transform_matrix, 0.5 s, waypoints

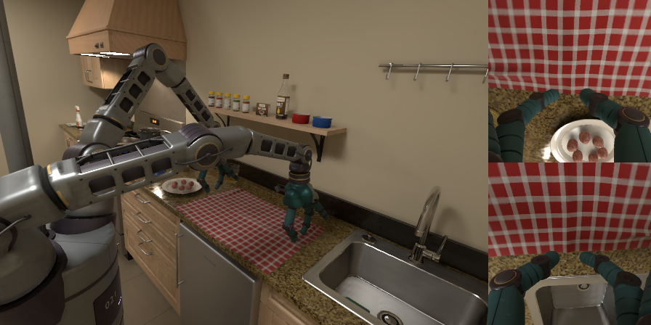R 811 324 68, 12 -3 -99, 70 71 6, 40, tips 0 -35 232, 37 165 206, 0 33 235, -37 164 207. L 389 743 71, 3 3 -100, -70 -71 -4, 40, tips 0 35 232, 37 -165 206, 0 -33 234, -37 -164 207. Camera 541 -620 669, 2 95 -31, 100 0 7
right matrix: -0.704 0.700 0.119 0.811 0.702 0.711 -0.032 0.324 -0.107 0.061 -0.992 0.068; gripper: 0.040; thumb: 0.000 -0.035 0.232; index: 0.037 0.165 0.206; middle: 0.000 0.033 0.235; ring: -0.037 0.164 0.207
left matrix: 0.711 -0.702 0.032 0.389 -0.703 -0.710 0.029 0.743 0.003 -0.043 -0.999 0.071; gripper: 0.040; thumb: 0.000 0.035 0.232; index: 0.037 -0.165 0.206; middle: 0.000 -0.033 0.234; ring: -0.037 -0.164 0.207

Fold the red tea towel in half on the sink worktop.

right matrix: -0.711 0.693 0.122 0.809 0.695 0.718 -0.029 0.321 -0.108 0.064 -0.992 0.030; gripper: 0.041; index: 0.037 0.164 0.207; middle: 0.000 0.034 0.234
left matrix: 0.705 -0.708 0.034 0.388 -0.709 -0.705 0.029 0.744 0.003 -0.045 -0.999 0.032; gripper: 0.042; thumb: 0.000 0.037 0.232; index: 0.037 -0.164 0.206
